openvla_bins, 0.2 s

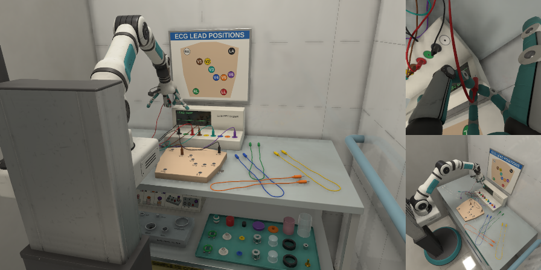R -175 -161 1520, 10 76 64, 21 -64 74, 16, tips 0 -10 130, 111 -36 130, 7 13 132, -13 18 142, -106 -34 136. Base. Camera 570, -3 -94 -35

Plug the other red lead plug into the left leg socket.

129 142 89 121 127 132 2 128 128 128 128 128 128 128 128 128 128 128 128 128 128 128 128 128 128
